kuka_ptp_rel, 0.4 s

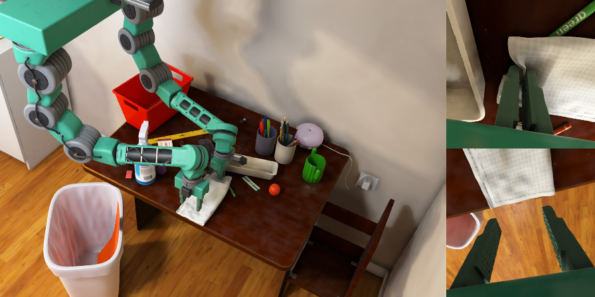R joints -17 -10 35 76 134 127 62, 431 -101 833, 0 0 -100, 100 1 0, 55. L joints -14 -15 42 62 145 108 -20, 427 131 754, 0 0 -100, 1 -100 0, 7. Torso joints 423. Base. Camera 963 -1022 2184, -30 64 -70, 87 49 7

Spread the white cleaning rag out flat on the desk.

R: PTP_REL {A1 -0.46, A2 0.46, A3 -0.40, A4 -0.34, A5 0.31, A6 -0.48, A7 0.76}
L: PTP_REL {A1 0.08, A2 0.13, A3 -0.06, A4 -0.14, A5 -0.01, A6 0.00, A7 -0.08}
L: GRIP(19.6)
